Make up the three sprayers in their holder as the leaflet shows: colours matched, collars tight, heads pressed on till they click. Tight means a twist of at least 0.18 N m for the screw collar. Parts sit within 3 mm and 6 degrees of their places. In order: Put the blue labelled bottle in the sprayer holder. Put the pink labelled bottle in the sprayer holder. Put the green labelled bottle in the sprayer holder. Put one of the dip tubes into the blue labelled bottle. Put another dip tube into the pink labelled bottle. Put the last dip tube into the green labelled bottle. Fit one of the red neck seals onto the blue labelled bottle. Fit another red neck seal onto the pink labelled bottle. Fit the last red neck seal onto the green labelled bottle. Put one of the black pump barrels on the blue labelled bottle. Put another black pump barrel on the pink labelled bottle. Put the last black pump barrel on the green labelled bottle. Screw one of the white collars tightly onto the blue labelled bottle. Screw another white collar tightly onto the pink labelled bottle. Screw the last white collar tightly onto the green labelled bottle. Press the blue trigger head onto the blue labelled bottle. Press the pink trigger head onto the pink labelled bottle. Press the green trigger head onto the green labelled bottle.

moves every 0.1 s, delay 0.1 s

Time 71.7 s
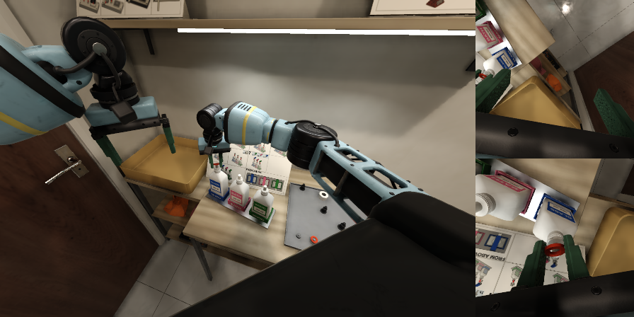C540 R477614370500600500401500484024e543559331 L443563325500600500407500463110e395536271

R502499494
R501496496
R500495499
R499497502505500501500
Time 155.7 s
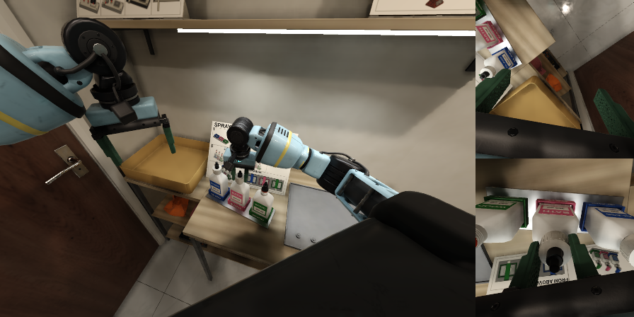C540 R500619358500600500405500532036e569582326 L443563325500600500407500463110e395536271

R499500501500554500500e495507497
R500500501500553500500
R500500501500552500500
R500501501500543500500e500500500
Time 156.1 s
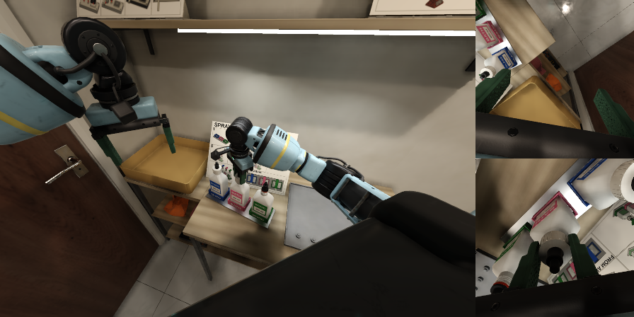C540 R500619358500600500458500591036e566586325 L443563325500600500407500463110e395536271

R500501500501531500500
R500500500500517500500
hold
hold
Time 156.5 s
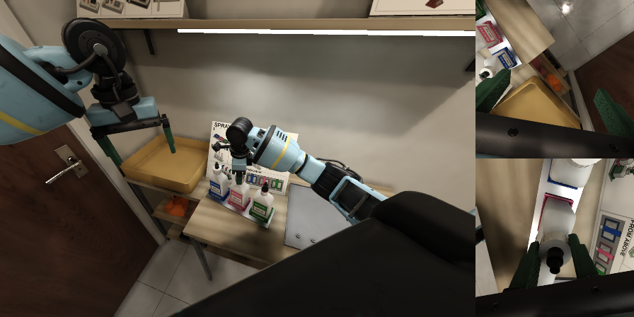C540 R500620358500600500506500600036e565587324 L443563325500600500407500463110e395536272

R500499500500500500514
R500499500500500500510
hold
hold
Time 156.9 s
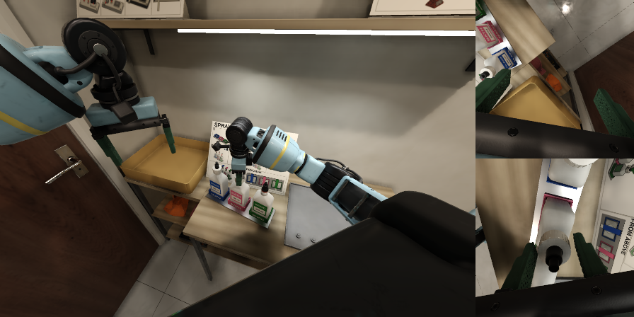C540 R500620358500600500506500600050e566586324 L443563325500600500407500463110e395536272

R500501500500497500500
R501501500500482500500
R501501500500465500506e509485506
R501500500500455500500e511479508
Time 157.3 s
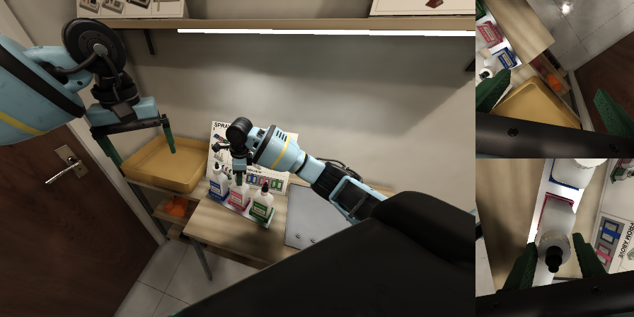C540 R500620358500600500487500599046e567584325 L443563325500600500407500463110e395536272

R501499501500449500500
R500500500500447500500
R500500499500447500500
R500499499499446500500
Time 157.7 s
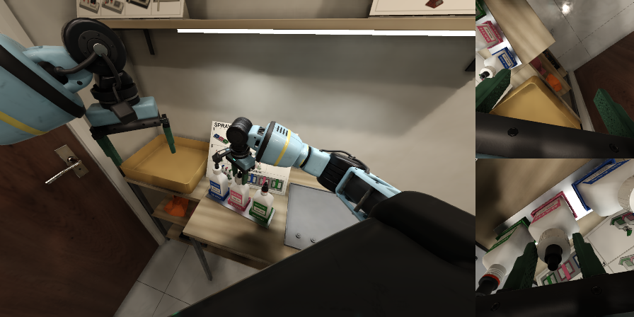C540 R500620358500600501421500562046e570579327 L443563325500600500407500463110e395536271

R500499500499446500500e503490503
R500500501500447500500
R500500501500447500500
R500500500500446500500
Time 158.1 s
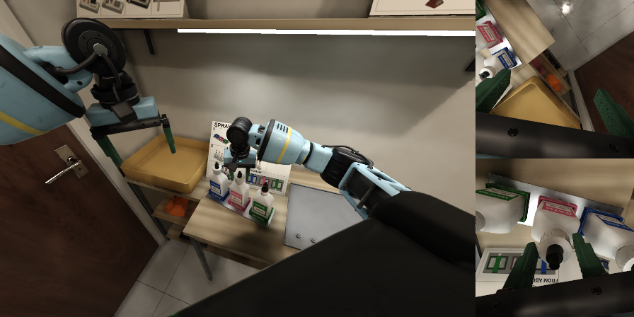C540 R500620358500600500400500495046e570576328 L443563325500600500407500463110e395536271

R500499500500447500500
R500499500500446500500e503491503
R500499500499446500500
R500501500499446500500
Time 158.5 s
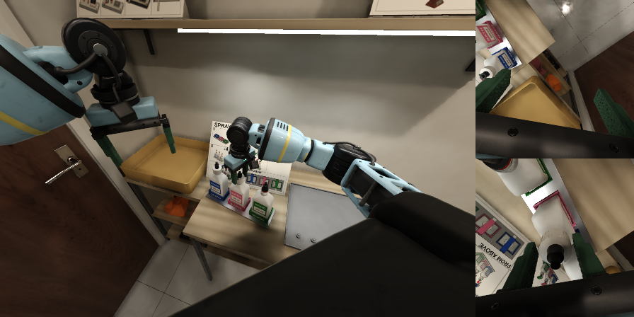C540 R500619358500600500435500424046e571573329 L443563325500600500407500463110e395536271

R499500500500446500500
R500500500500446500500
R500500500500446500500
R500500501500447500500e502492501
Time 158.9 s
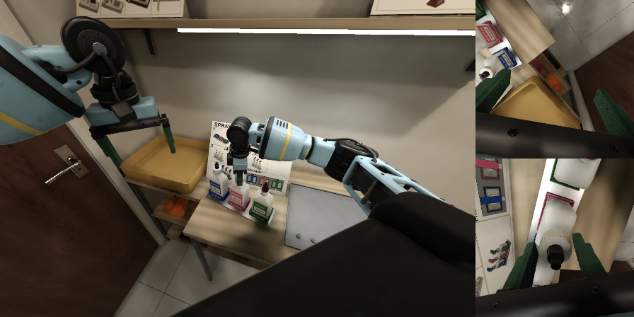C540 R500619358500600500521500402046e571570330 L443563325500600500407500463110e396536271

R500500500500446500500
R501500500500446500500
R500500499500446500500
R500500500500446501500
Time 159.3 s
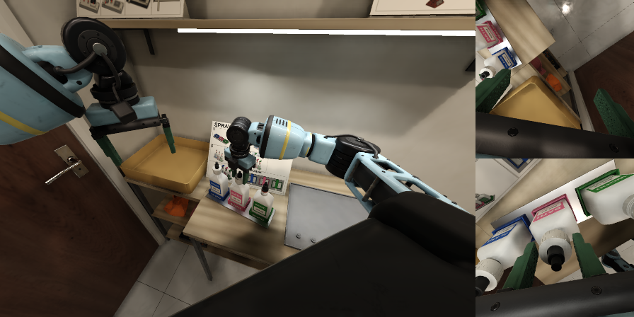C540 R500620358501600500580499440046e572568330 L443563325500600500407500463110e395536271

R499500500500446500500
R500500500500446500500e500493501
R500500500500447500500
R500500500500447500500
